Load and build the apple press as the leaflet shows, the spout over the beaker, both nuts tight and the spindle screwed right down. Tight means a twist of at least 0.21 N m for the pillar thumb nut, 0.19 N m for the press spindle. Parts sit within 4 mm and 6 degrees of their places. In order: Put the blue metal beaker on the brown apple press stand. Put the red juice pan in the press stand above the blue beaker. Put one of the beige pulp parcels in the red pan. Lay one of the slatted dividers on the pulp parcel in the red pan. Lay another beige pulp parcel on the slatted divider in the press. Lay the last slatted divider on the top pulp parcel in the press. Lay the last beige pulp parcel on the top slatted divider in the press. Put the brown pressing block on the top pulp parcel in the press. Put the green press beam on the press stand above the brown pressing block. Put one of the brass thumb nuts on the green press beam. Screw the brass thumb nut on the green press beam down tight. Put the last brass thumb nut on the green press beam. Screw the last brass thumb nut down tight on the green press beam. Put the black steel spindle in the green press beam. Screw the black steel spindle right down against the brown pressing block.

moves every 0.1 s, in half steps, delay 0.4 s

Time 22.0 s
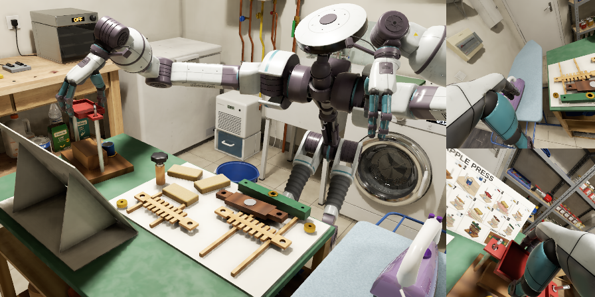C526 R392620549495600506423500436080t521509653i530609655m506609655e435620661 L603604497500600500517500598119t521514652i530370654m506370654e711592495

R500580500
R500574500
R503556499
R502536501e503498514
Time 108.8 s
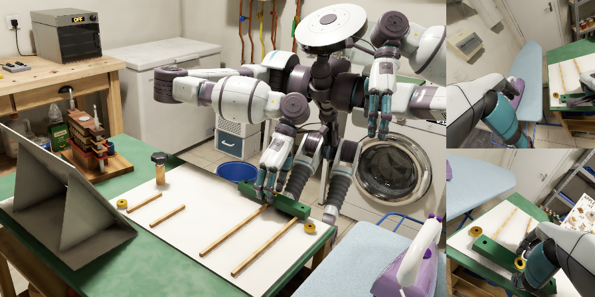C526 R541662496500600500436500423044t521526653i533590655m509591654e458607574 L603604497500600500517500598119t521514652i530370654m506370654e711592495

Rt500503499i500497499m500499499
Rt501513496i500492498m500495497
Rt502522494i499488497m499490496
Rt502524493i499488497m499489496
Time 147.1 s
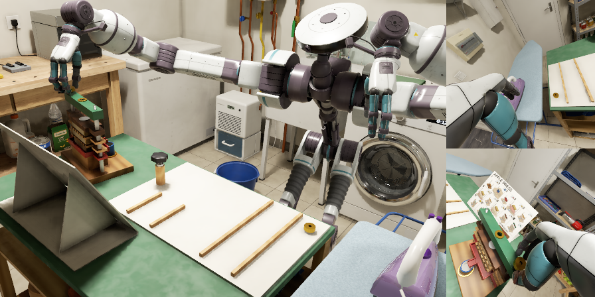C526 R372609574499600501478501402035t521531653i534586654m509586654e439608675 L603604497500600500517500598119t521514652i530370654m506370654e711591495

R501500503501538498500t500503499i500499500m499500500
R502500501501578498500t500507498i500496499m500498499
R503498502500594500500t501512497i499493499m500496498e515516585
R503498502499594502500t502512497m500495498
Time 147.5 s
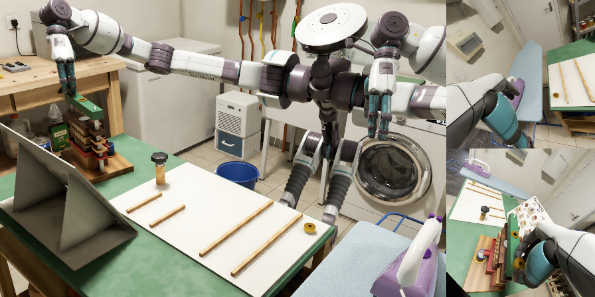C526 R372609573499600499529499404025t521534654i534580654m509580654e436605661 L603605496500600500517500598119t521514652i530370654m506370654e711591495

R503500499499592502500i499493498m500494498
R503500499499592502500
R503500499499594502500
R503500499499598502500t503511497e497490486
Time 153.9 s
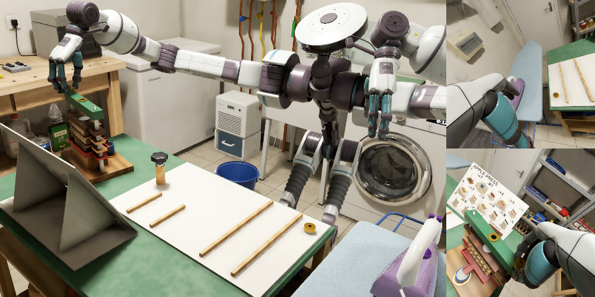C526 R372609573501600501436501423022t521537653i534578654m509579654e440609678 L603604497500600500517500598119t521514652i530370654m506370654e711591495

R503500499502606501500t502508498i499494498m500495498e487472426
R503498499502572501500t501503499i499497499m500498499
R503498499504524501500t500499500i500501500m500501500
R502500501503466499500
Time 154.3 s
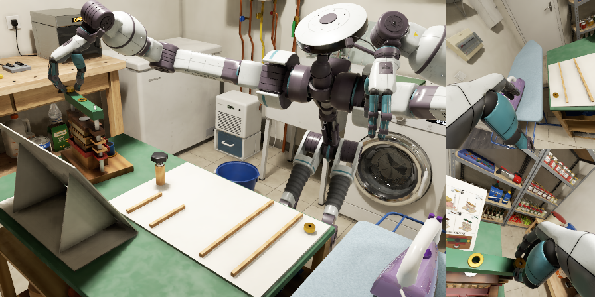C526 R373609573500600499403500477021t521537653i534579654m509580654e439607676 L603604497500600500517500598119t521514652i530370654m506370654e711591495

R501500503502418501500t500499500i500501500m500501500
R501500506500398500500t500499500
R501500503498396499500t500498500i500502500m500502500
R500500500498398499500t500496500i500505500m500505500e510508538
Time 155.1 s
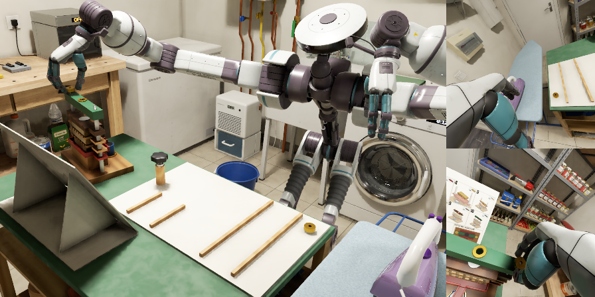C526 R373609573500600502423501436030t521534653i534583655m509584654e440608678 L603604497500600500517500598119t521514652i530370654m506370654e711591495

R496500499499404497500t500506501i500494500m500494500e487480429
R498502499499406497500i500491500m500491500
R501498498499434497500t500505500i500495500m500495500
R501500498501470498500t500501500i500495500m500499500
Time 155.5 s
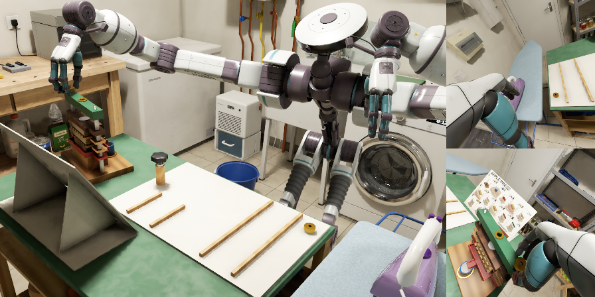C526 R373609574499600501474501403036t521530653i534587655m509587654e439608676 L603604497500600500517500598119t521514652i530370654m506370654e711591495

Rt501507498i500499499m500500499
Rt501511497i499497499m500497499
Rt501514496i499496498m500495498
Rm500494498
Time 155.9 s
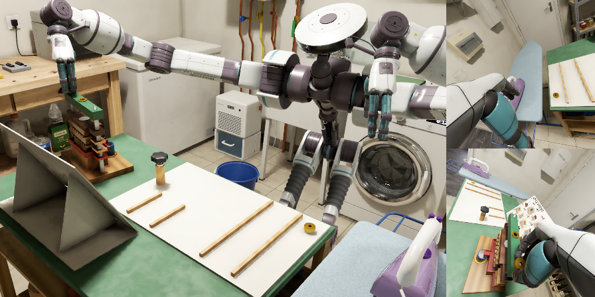C526 R372609573500600499530499404025t521534654i534579655m509580655e436605662 L603604496500600500517500598119t521514652i530370654m506370654e711591495

R501498498500504500500i499494499m500494498
R500498500500538500500i499495499
R500498500500578500500t501513497
R500498500499594502500e514516584
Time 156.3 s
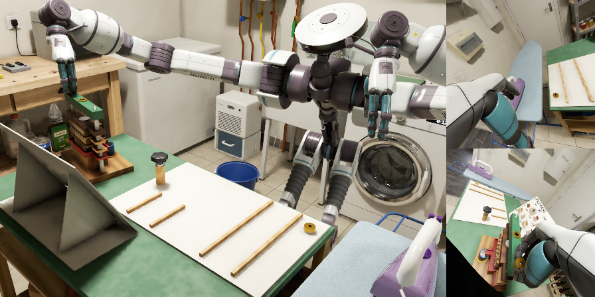C526 R372609574500600500531500405022t521537653i533578654m509580654e436604660 L603604497500600500517500598119t521514652i530370654m506370654e711591495

R500498500499594502500
R501498498499594502500
R501498498499594502500
R501498498499594502500
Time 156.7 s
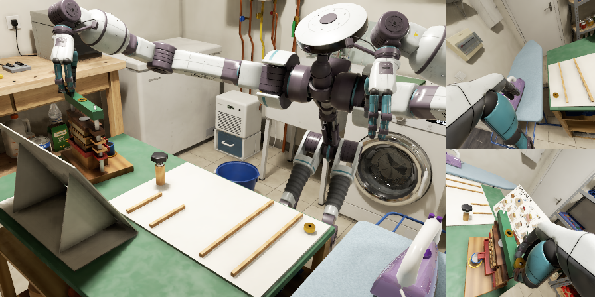C526 R372609573501600501494501400022t521536653i533578654m509579654e437606668 L603604497500600500517500598119t521514652i530370654m506370654e711591495

R500498500499596502500e500490493
R500498500501598503500
R500498500502604501500
R499498497502608501500t501511497
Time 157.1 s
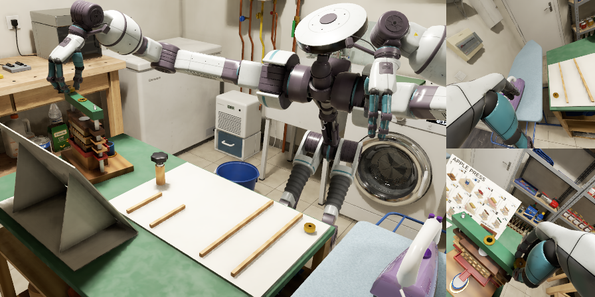C526 R373609573501600500424501435022t521537653i533578654m509580654e440609679 L603604497500600500517500598119t521514652i530370654m506370654e711591495

R501498498503576502500t500505499i500498499m500497499
R501498498504528501500t501500500i500501500m500501500
R502498501503470499500t501500500e504496519
R501498503502422501500t501499500i500501500
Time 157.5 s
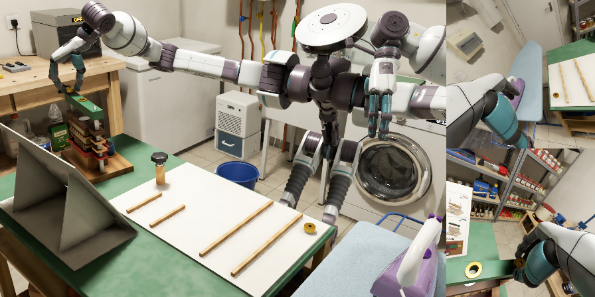C526 R372609573501600498400501496022t521537653i533579654m509580654e438606673 L603604497500600500517500598119t521514652i530370654m506370654e711591495

R501498506500398500500t500499500i500501500m500501500
R499500504498394499500t499498500i500502500m500502500
R497500501498398499500t499494500i500505500m500506500
R497502501498402499500i500506500m500505500
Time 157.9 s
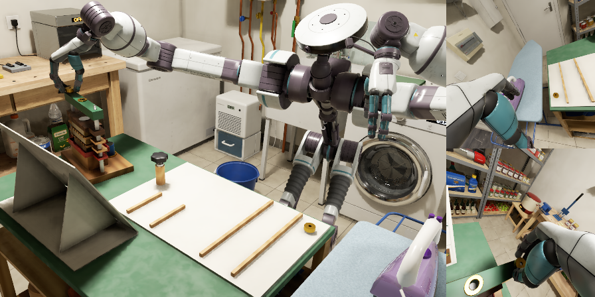C526 R372609573500600500400500501025t522536653i534580655m509582655e437604668 L603604496500600500517500598119t521514652i530370654m506370654e711591495

R499500502497404498500i500504500m500502500e502500501
R499500502497404498500i500501500
R497500501498404499500t501504500i500498500m500498500
R497502501498404499500t501507500i500494500m500495500e485480432
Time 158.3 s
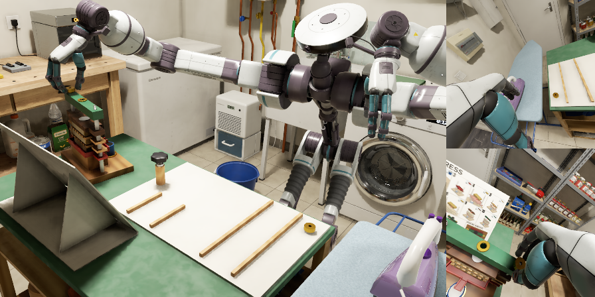C526 R373609573500600502427501431033t521532653i534584655m509586655e440608678 L603604497500600500517500598119t521514652i530370654m506370654e711591495

R498502499499404497500m500495500
R498498499499432497500t500505500i500495500m500495500
R501500498501470498500t500501500i500495500m500495500
R502500501501522498500i500499500m500499500
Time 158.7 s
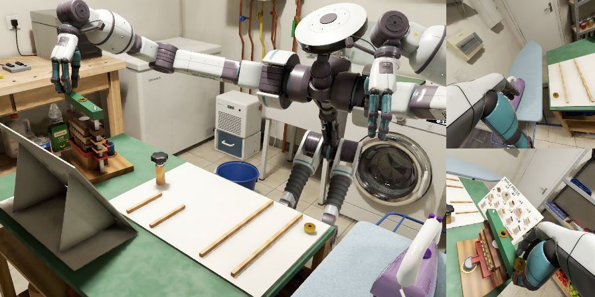C526 R372609574499600501490501400034t521531653i534586655m509586655e438607673 L603604497500600500517500598119t521514652i530370654m506370654e711591495

R502500501500568500500t500507498i499498499m500499499
R502500504500592500500t501513496i499497498m500497498
R502500501499594502500t501514496i499494498m500495498e517514576
R501500498499594502500t502511497
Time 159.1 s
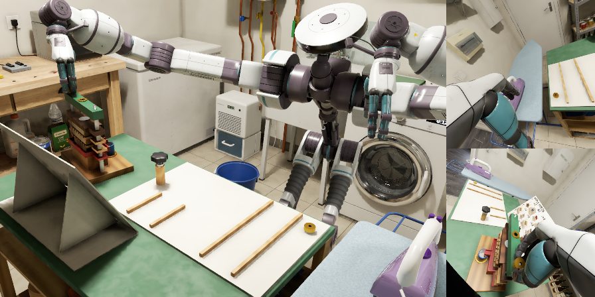C526 R372609573500600500527500404025t522534654i534579655m509580655e436604661 L603605496500600500517500598119t521514652i530370654m506370654e711591495

R501498498499594502500m499494498
R501498498499592502500
R503498499499594502500
R501498498499598502500e495488475
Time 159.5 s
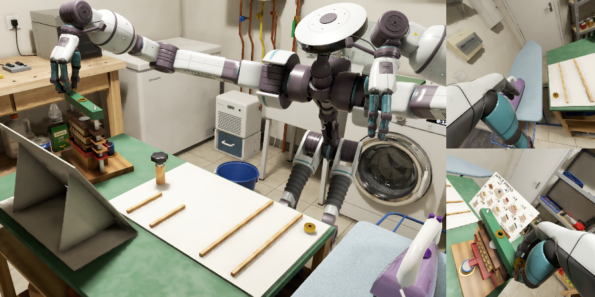C526 R372609574500600501463501407022t521537653i534579654m509580654e439608675 L603604497500600500517500598119t521514652i530370654m506370654e711591495

R501500498502602501500
R501498498502608501500e488472432
R501498498503584502500t501505499i499497499m500497499
R501498498504538501500t499500500i500499500m500500501
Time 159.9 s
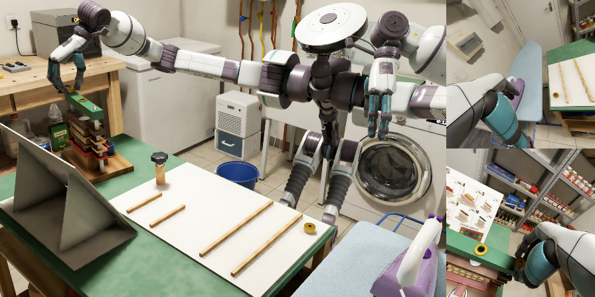C526 R373609573501600499411501454022t521537653i534579654m508580654e440608678 L603604497500600500517500598119t521514652i530370654m506370654e711591495

R500500500503482499500t500499500i500501500m500501500
R501500503503430499500
R502500504502402501500t501499500i500501500m500501499
R501500503500396500500t500499500i500501500m500501500
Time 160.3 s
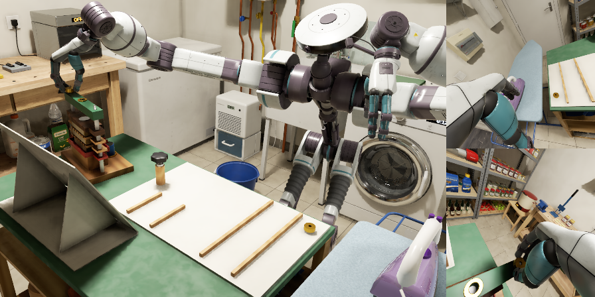C526 R373609573500600499402500518022t521537653i534579654m508580654e438604667 L603605496500600500517500598119t521514652i530370654m506370654e711591495

R499500502498396499500t500496500i500504500m500504500
R499500502497400498500i500504500m500505500e506504523
R499498502497404498500
R497498501497406498500t500498500m500501500
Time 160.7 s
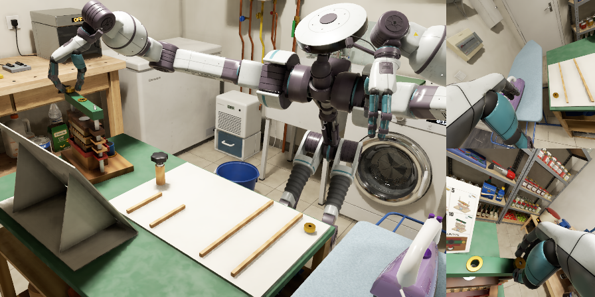C526 R373609573500600501406500467026t521535653i534581655m508582654e439607674 L603604497500600500517500598119t521514652i530370654m506370654e711591495

R497502501498404499500t500501500i500499500m501499500
R498502499498404499500t500505500i500495500m501496500e486480438
R497500498499402497500t500504500m500493500
R498498499499424497500t500504500i500495500m500495500
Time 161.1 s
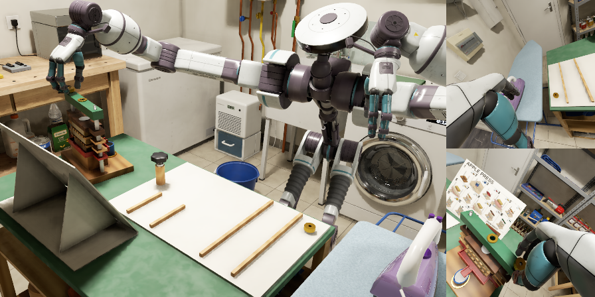C526 R373609573499600501453501412034t521532653i534585655m508586654e440608679 L603604497500600500517500598119t521514652i530370654m506370654e711591495

R501502496501462498500t500499500i500495500m500495500
R501500498501512498500t500501500i500499500m501500500
R502498501501560498500t501505499i499499499m500499499
R502500504500588500500t501512497i499497498m499497498
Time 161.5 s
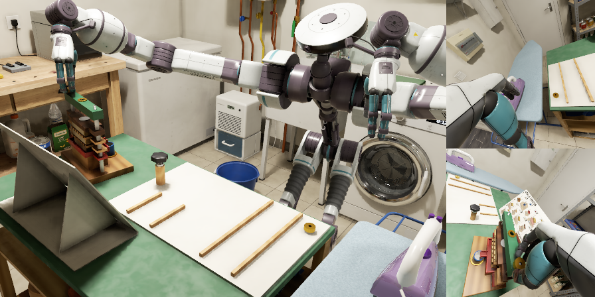C526 R372609573500600500525500403026t521534653i534580655m509580654e437604662 L603604497500600500517500598119t521514652i530370654m506370654e711591495

R503500502499594502500t502513497i499495499m499495498e518514582
R502500501499592502500i499495499
R503500499499592502500i499494499m500494498
R503500499499594502500t501509498
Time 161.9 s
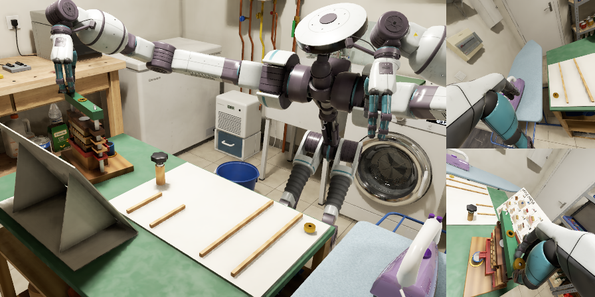C526 R372609573501600501491501400023t521535653i533579654m509580654e438607671 L603604497500600500517500598119t521514652i530370654m506370654e711591495

R502500501499596502500
R503500499500598500500
R503500499502602501500e492480458
R503500499503606502500
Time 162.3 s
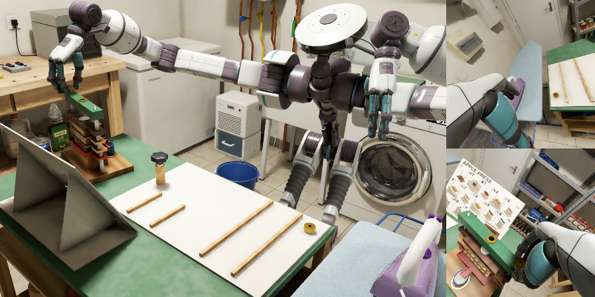C526 R373609573501600500429501429022t521537653i533578654m509580654e440608679 L603604497500600500517500598119t521514652i530370654m506370654e711592495

R503500499503592502500t501505499i499496499m500496499
R501500498504548501500t500501500i500499500m500499500
Rt500499500i500501500m500501500
hold
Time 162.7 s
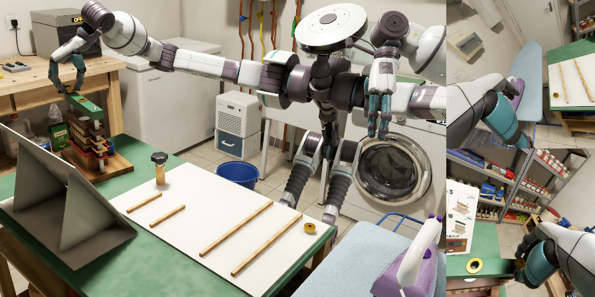C526 R373609573501600499401500487022t521537653i534579655m509580654e439606675 L603604497500600500517500598119t521514652i530370654m506370654e711591495

Rt500499500i500501500m500501500
R500500500500498500500t500499500i500501500m500501500
Rt500496500i500504500m500504500
Rt500496500m500505500
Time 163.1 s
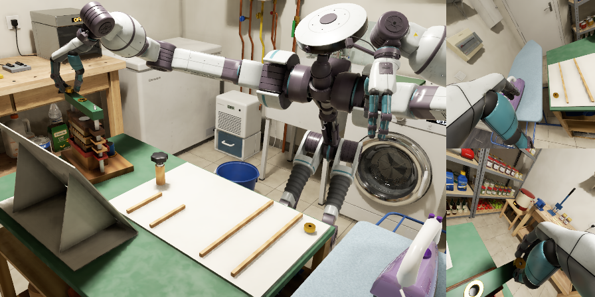C526 R373609573500600500402500518025t520536653i534581655m509581654e437604666 L603604497500600500517500598119t521514652i530370654m506370654e711591495

Ri500504500m500503500
R500502500500476500500t501498500
R500502500500434500500
R501500503500404500500e514518569
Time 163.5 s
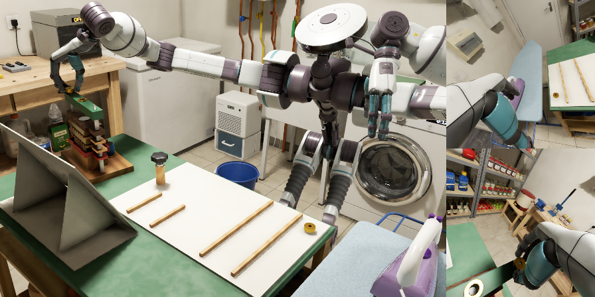C526 R373609573500600500402500518032t520532653i534584655m509585654e437604666 L603604497500600500517500598119t521514652i530370654m506370654e711591495

R498500506498396499500
R499498504497396498500
R497502501497400498500
R498502499497404498500m500501500
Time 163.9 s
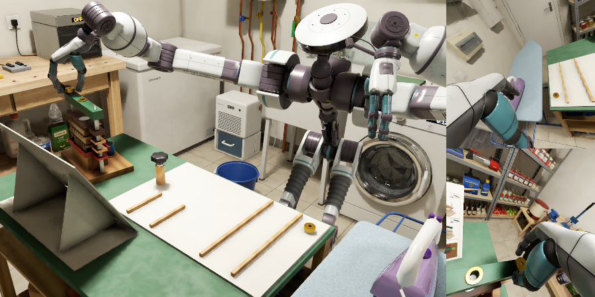C526 R373610573500600501401500486035t521531653i534586655m509586654e438606670 L603605496500600500517500598119t521514652i530370654m506370654e711591495

R497502501497406498500e497494483
R496500502498406499500i500498499m500499500
R497498501498404499500t500504500i500494499m500495500
R498502499498402499500t500507500i500495500m500492500
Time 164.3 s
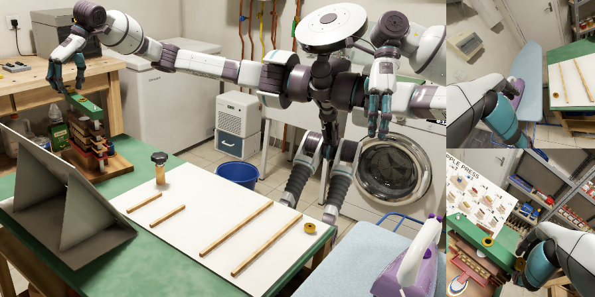C526 R373610573500600502445501416035t521531653i534586655m509586654e440608678 L603604497500600500517500598119t521514652i530370654m506370654e711591495

R499502497499426497500t500509500m500495500e491476427
R499500497499462497500t500503500i500496500m500495500
R500498500501512498500t500499500i499500500m500499500
R502498501503560499500t500504499i499498500m500498499
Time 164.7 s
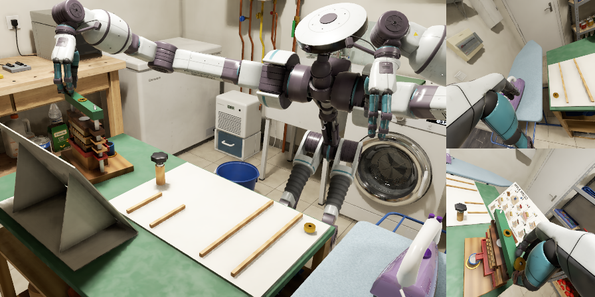C526 R372609574499600500505500400030t521532653i534582654m509583654e438606671 L603604497500600500517500598119t521514652i530370654m506370654e711591495

R501498503500588500500t501511497i499497499m500497498
R502498504499594502500t502513497i500495499m500495498
R502500501499594502500i500495498m500494498
R503500499499594502500t502511498i499493498m499493498
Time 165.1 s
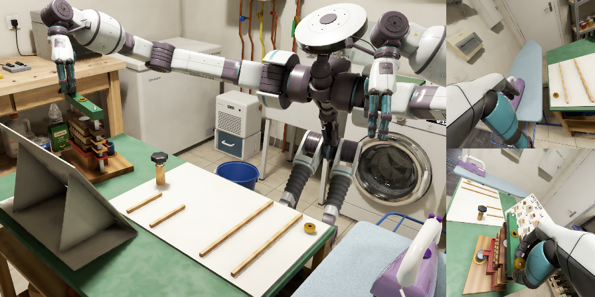C526 R372610573500600501517501402025t521534653i533580654m509579655e437604663 L603604496500600500517500598119t521514652i530370654m506370654e711591495

R504500498499594502500e507500522
R503500499499594502500
R503500499499598502500
R503500499502602501500
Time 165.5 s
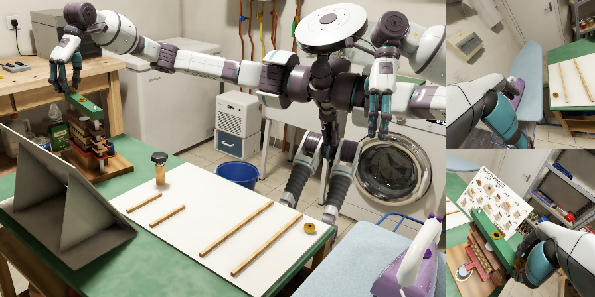C526 R372610574501600501450501413022t521537653i534579654m509579654e439608677 L603604497500600500517500598119t521514652i530370654m506370654e711591495

R501500498502608501500e487476433
R501500498503592502500t501506499i499496499m500496499
R503498499503548502500t500501500i500499500m500499500
R502500501504496501500t500499500i500501500m500501500
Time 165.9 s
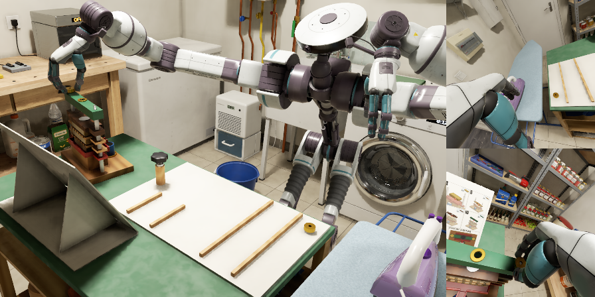C526 R373610573501600499403501477021t521538653i534580654m508579654e439607675 L603604497500600500517500598119t521514652i530370654m506370654e711591495

R502500501503442499500
R501500503500406500500t500499500i500501500m500501500e513516567
R501500503498394499500m500501500
R501500503498396499500t500496500i500504500m500504500
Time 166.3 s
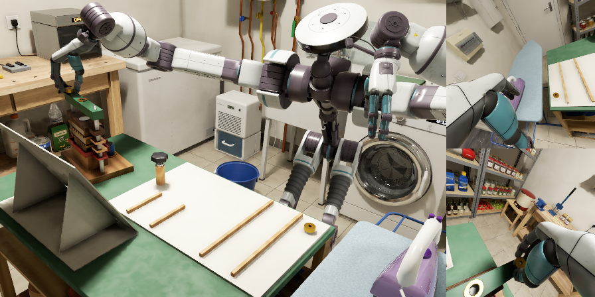C526 R373610573500600499401500517023t520537653i534580655m508580655e437604667 L603605496500600500517500598119t521514652i530370654m506370654e711591495

R499500502497400501500t500495499i500505499m500506499
R498500499497404498500t500495500i499505499m501505499
R497500501497406498500i500502500m501502500
R497502501497406498500t501500500i500502500e494488469
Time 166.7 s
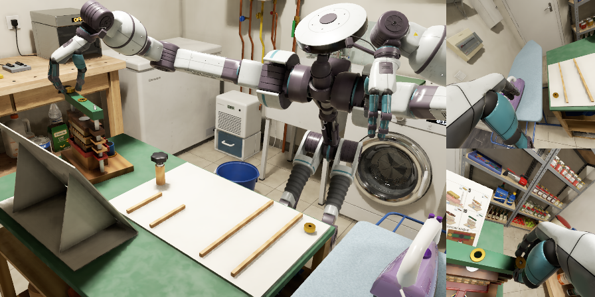C526 R373610573500600502412501452027t521535653i534582655m508582655e439607677 L603604497500600500517500598119t521514652i530370654m506370654e711592495

R497502501498404499500t501504500i500497500m500496500
R497500501499402497500t501505500i500493500m500493500
R498502499499418497500t500504500i500490500m500495500
R499500497499454497500t500503500i500495500m500495500
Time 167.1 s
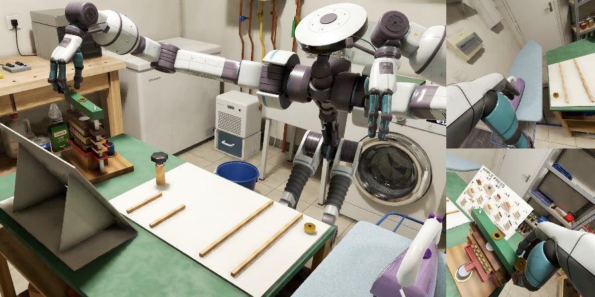C526 R373610573499600501466501406037t521530653i534588654m509587654e440608678 L603604497500600500517500598119t521514652i530370654m506370654e711591495

R500500500501484498500t500498500i500496500m500495500
Rt500501500i500501500m500499500
Rt500506499i500498500m500498499
Rm500498498
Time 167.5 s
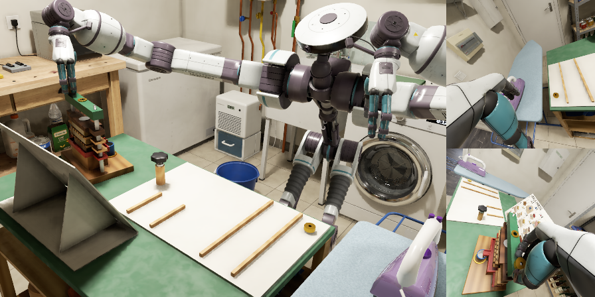C526 R372610573500600499528499404026t522534653i534580654m509581655e437605664 L603605496500600500517500598119t521514652i530370654m506370654e711591495

Rt500504499i500499500
R500500500t501509498i499496499m500495498
R500500500500504500500t501516496i499493498m499491497
R500498500500512500500t502522494i498489497m499488496
R499498502500526500500t502522493
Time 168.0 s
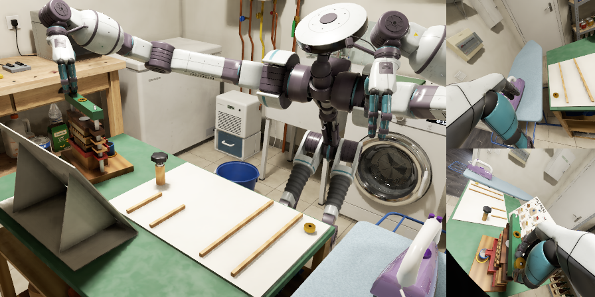C526 R372610573500600500531500405023t522535653i534578655m509580654e436604661 L603604497500600500517500598119t521514652i530370654m506370654e711591495

R500498500500536500500t502523493i498489497m500488496
R499498502500538500500t502525492i498488496m499487495e507504541
R499498502499538502500t503528490i498486495m499485494
R499498502499540502500t503529490i498485495
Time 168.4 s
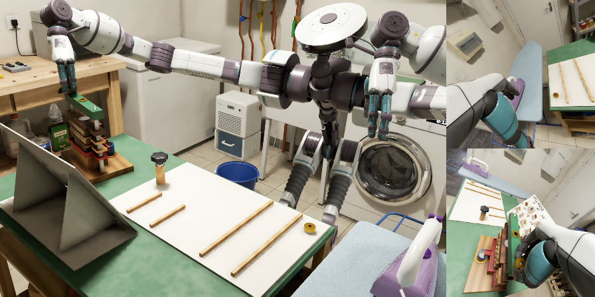C526 R372610573500600500524500403021t522537653i534577654m509579654e437604662 L603604497500600500517500598119t521514652i530370654m506370654e711591495

R499498502500540500500t503531489m500484494
R499498502500540500500
R499498502499538502500m499484493
R501498503499538502500t503530489m499485493
